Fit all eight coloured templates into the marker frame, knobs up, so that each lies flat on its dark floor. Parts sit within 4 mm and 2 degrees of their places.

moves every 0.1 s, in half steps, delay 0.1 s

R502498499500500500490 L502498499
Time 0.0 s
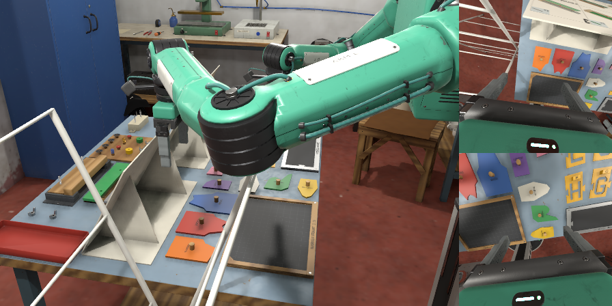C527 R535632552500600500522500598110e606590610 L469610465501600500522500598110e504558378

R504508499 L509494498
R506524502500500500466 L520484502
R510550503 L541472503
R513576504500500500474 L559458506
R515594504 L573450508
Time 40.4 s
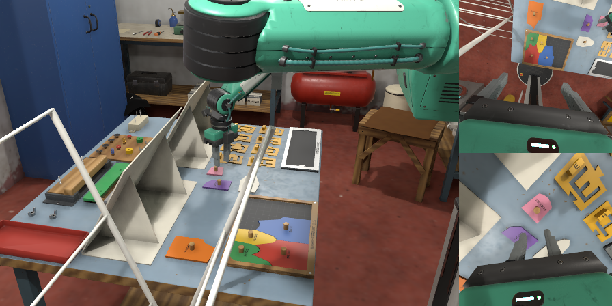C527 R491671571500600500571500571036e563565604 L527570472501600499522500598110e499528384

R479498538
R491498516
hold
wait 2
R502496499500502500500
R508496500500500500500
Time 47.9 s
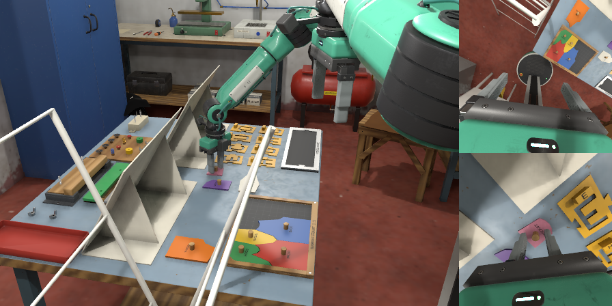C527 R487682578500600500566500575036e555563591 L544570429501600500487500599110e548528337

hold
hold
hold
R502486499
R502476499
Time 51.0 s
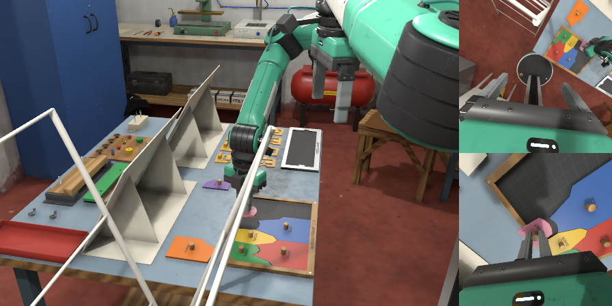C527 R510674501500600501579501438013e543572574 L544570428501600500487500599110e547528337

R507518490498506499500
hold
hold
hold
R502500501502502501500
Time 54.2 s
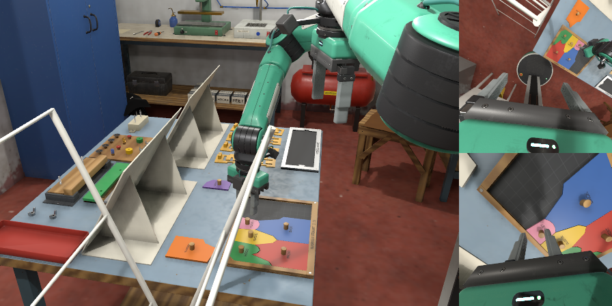C527 R511673504500600501574501433036e545571577 L544570428501600500487500599110e547528337

R509496602500496500500e540464557
R509500607500494500500
R509498608500494500500
R509498607500496500500
R510498605500496500500
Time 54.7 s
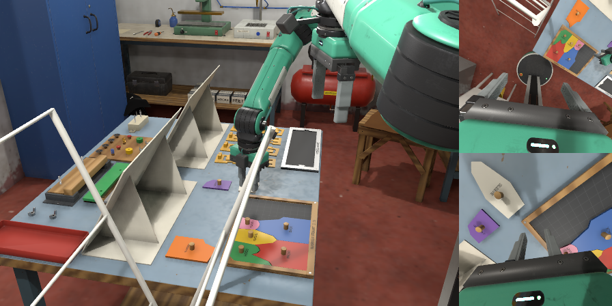C527 R513671532500600500577501436036e557562594 L544570429501600500487500599110e548528337

R510498596500496500500
R507498573500496500500
R503498547
R502498521
hold
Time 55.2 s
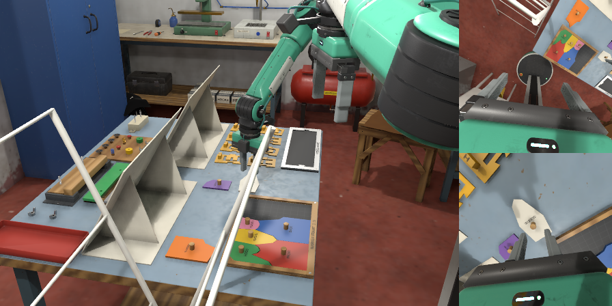C527 R515671555500600500579500439036e568556602 L544570429501600500487500599110e548528337

hold
hold
hold
hold
R501496496
hold
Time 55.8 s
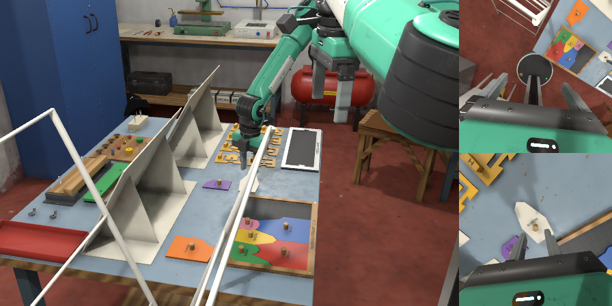C527 R515671556500600500579500439036e568555603 L544570429501600500487500599110e548528337

hold
hold
R502510499
R502524499e484508489
R504534499
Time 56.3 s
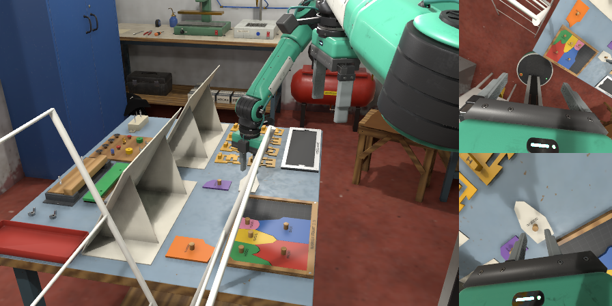C527 R515672555500600500579500439036e568556602 L544570429501600500487500599110e548528337

R502538499
R503536497
R502526499
R504514499
hold
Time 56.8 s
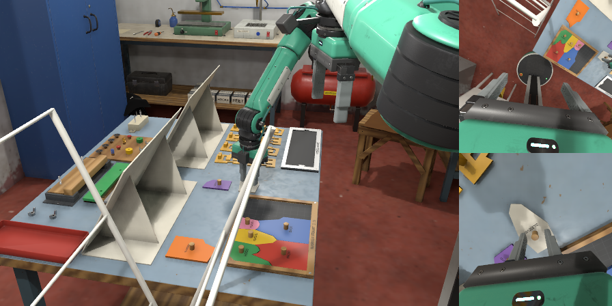C527 R515682555500600500579500439036e564560599 L544570429501600500487500599110e548528337

hold
R501496498500500500464
hold
hold
R502498499
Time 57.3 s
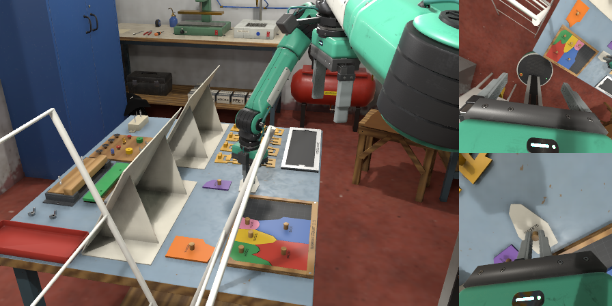C527 R515682555500600500579500439013e564561599 L544570429501600500487500599110e548528337

R502496499
R502488499
R502476499
R502462499
R502454499
R502460499
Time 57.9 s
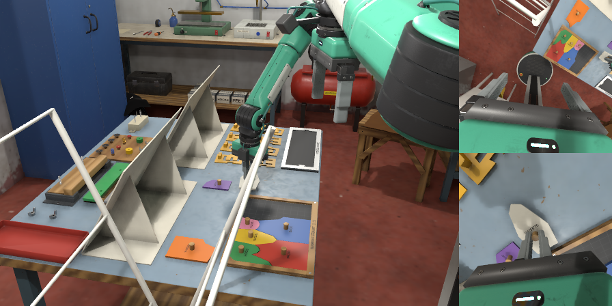C527 R515678555500600500579500439013e566558600 L544570429501600500487500599110e548528337

R502470499
R501484498
hold
R502498499
hold
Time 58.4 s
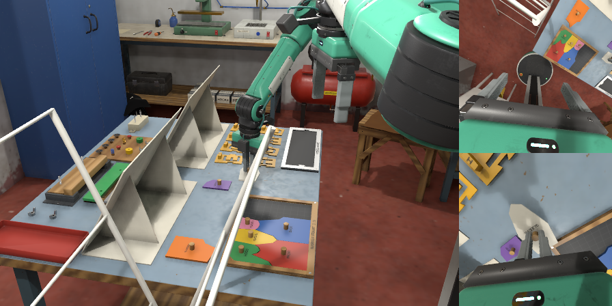C527 R515672555500600500579500439013e568556602 L544570429501600500487500599110e548528337

R503498497502502501500
R504498487502512501500
R505496474500526500500
R508496457500544500500
R509498438500560500500
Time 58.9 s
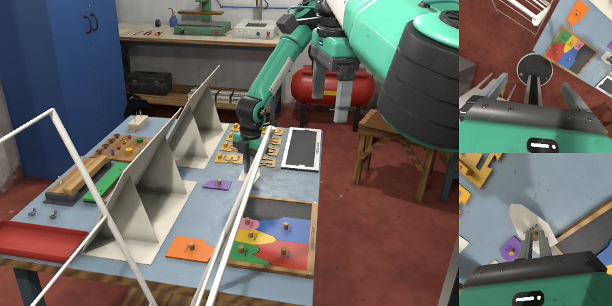C527 R515672552500600501570500428013e567556602 L544570429501600500487500599110e548528337

R511498424500574500500e474524476
R512498420499582502500e472526473
R511496418501584502500
R513498418500584500500
R512500420500582500500
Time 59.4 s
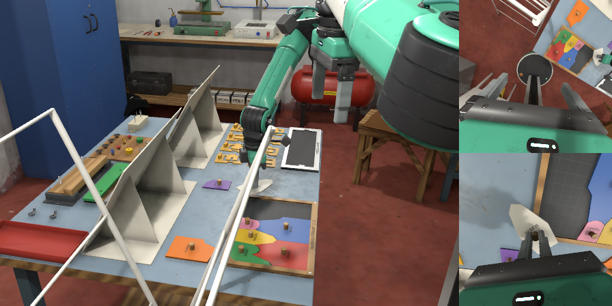C527 R518672531499600501505501400013e561563596 L544570429501600500487500599110e548528337

R511502424500580500500
R510508428500574500500
R510518436500566500500e480542459
R508524458500544500500
R506524479499522502500
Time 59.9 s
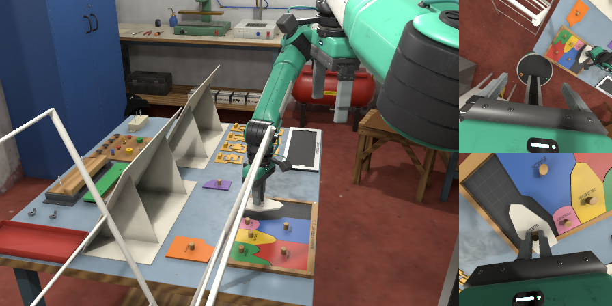C527 R520675513500600501441501419013e557575586 L544570429501600500487500599110e548528337

R503514490
hold
R502498501500500500500
hold
hold
hold
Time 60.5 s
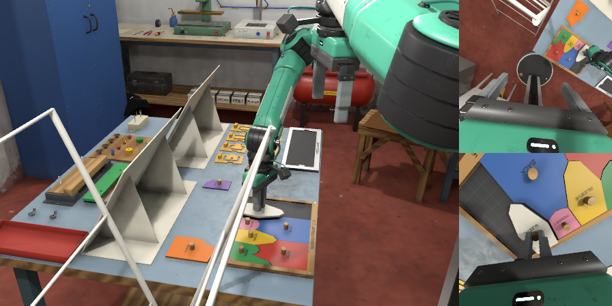C527 R520678511499600500437500423013e556578584 L544570429501600500487500599110e548528337

R502500499
R502504499
R502506499
R502506499
R502506499
R502506499
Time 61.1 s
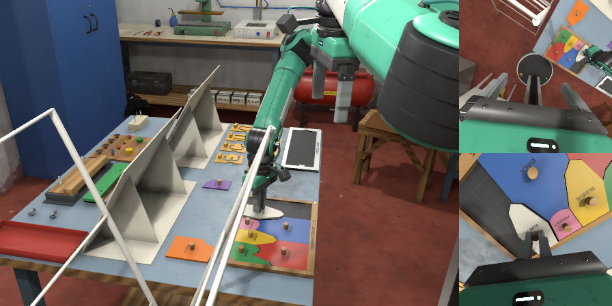C527 R520680511499600500437500423013e556579584 L544570429501600500487500599110e548528337

R501504498
R499502496
R498500493
R498500493
hold
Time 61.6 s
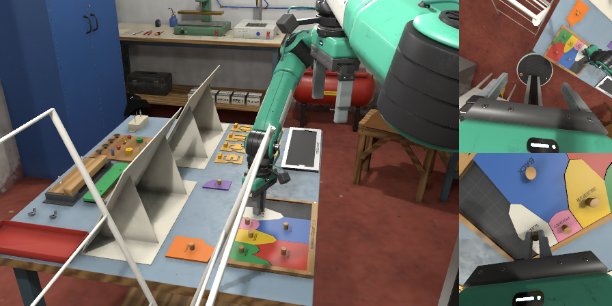C527 R520681510499600500437500423013e556580583 L544570429501600500487500599110e548528337

hold
R502500499500500500523
hold
hold
hold
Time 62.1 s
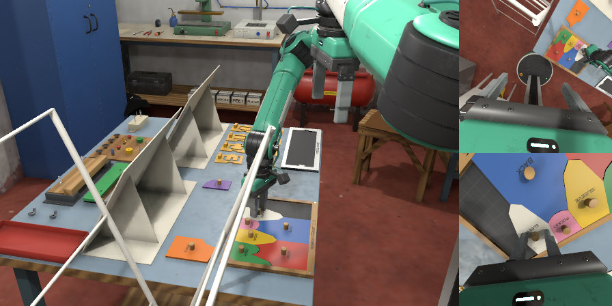C527 R519681510500600500437500423036e556580582 L544570429501600500487500599110e548528337

hold
hold
R502482501
R499466504
R486454521
R475454539
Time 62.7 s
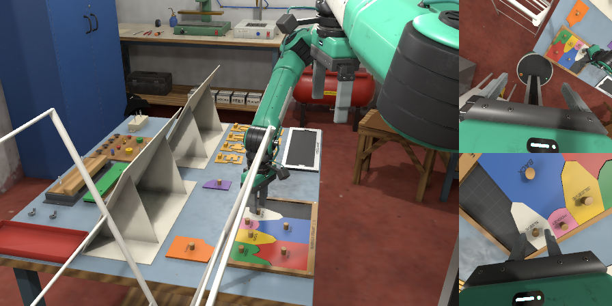C527 R519677511500600500437500423036e556578584 L544570428501600500487500599110e548528337

R462468560501498498500
R457486571501496498500e504468522
R450494582500496500500e505470520
R445496586
R445498586500496500500
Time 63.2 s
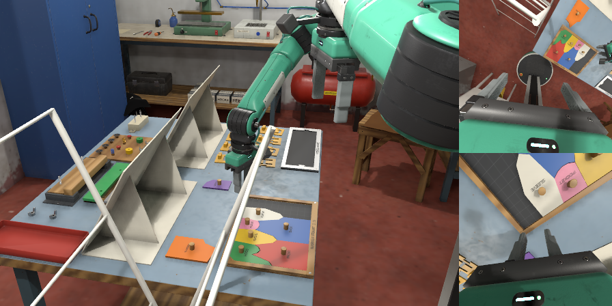C527 R507671529500600500439500421036e558569591 L544570429501600500487500599110e548528337

R446498587502496501500
R448498581501496502500
R452498576
R465496557
R478496533500498500500
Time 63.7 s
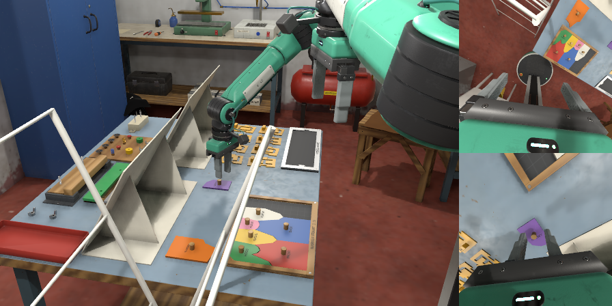C527 R493671552500600500441500419036e560566593 L544570429501600500487500599110e548528337

R491498516
R499498504
hold
hold
R502510499
R502524499
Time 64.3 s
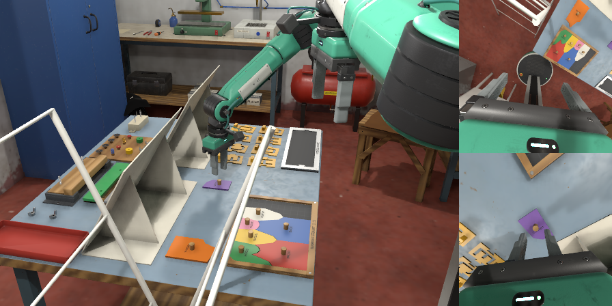C527 R491671555500600500442500419036e560566594 L544570429501600500487500599110e548528337

R502534499
R502538499501502502500
R503534497
R502526499500500500500
R502512499
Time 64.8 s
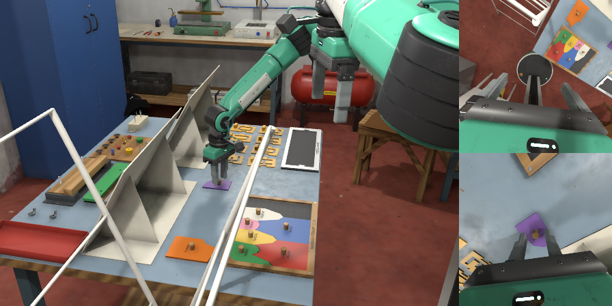C527 R491680555499600501441500419036e558571590 L544570429501600500487500599110e548528337

R502502499
hold
R502498499500500500464
hold
hold
